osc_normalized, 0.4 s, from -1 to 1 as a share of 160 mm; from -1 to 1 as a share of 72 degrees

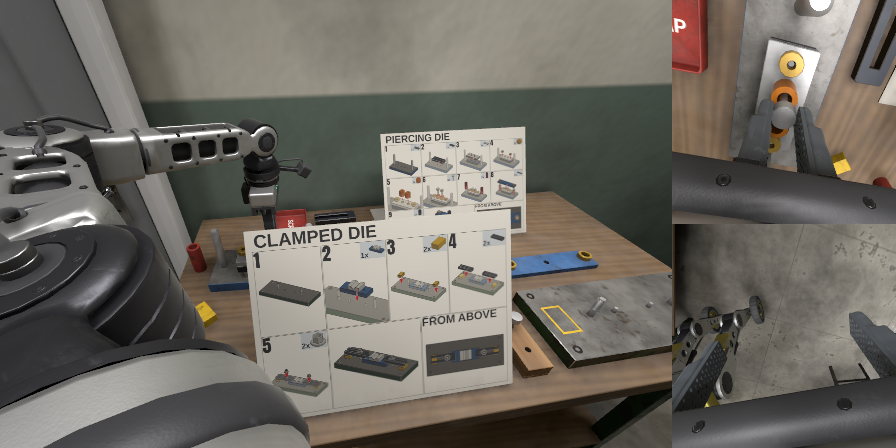R 305 -461 369, 0 0 -100, 0 -100 0, 110. L 307 576 127, 0 0 -100, -53 -85 0, 20. Base. Head 52 36. Camera 94 69 520, 50 64 -58, 79 -62 0

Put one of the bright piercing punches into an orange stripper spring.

[0.000, 0.000, 0.000, 0.000, 0.000, 0.000, -1.00, -0.001, -0.002, -0.049, 0.000, 0.000, 0.000, 1.00, 0.000, 0.000, 0.000, 0.000, 0.000]
